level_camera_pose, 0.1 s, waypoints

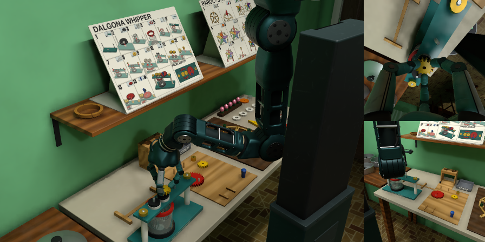R -57 727 980, -4 100 1, 77 4 -63, 30, tips 0 -19 150, 20 12 151, -25 14 152. Base. Camera 1698, 0 45 89, 100 0 0
R486682495496600501577504437030t500500500i500500500m500500500 B500500500

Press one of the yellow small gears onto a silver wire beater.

R486682495495600502577505437016t500508496i485491492m519489491
